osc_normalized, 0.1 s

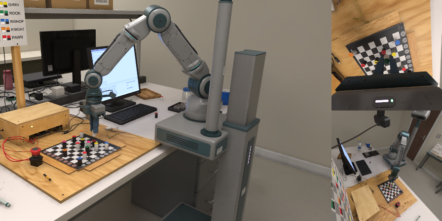R 352 408 98, 0 1 -100, -97 24 0, 15. Base. Camera -580 1248 622, 53 -78 -33, -82 -57 6

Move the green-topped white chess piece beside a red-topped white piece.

[-0.085, 0.087, -0.019, 0.000, 0.000, 0.000, 1.00, 0.000, 0.000, 0.000]
